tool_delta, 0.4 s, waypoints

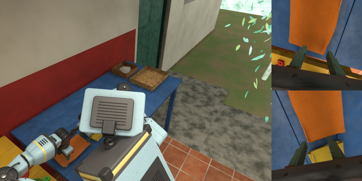R -291 1005 837, -17 98 12, -79 -20 58, 51. L -386 1006 700, -16 98 12, 79 20 -57, 51. Base. Camera 1090, 3 59 81, 100 -5 0

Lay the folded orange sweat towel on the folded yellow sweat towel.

R502483555500500498500 L507518553500500498500
